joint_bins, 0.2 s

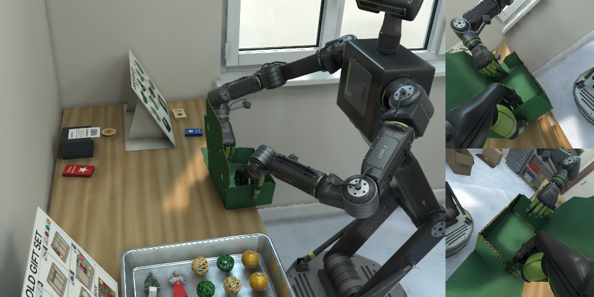R joints 51 38 -58 84 91 -71 -63, 485 -140 851, 4 -1 -100, -6 100 -1, 0, tips 16 38 124, 21 51 125, 4 50 125, -12 47 121, -27 50 108. L joints 52 38 -66 97 84 -60 -40, 440 74 849, 0 -2 -100, -7 100 -2, 23, tips 15 -30 123, 21 -67 125, 4 -68 124, -13 -66 121, -28 -66 109. Torso joints 443. Base. Camera 806 1357 1791, -17 -85 -51, -98 19 2

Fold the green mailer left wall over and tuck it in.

128 128 128 128 128 128 128 0 128 128 128 128 128 128 128 128 128 128 128 128 128 128 128 128 128 128 128 128 128 127 20 128 128 128 128 129 128 128 129 128 128 128 128 128 128 128 128 128 128 128
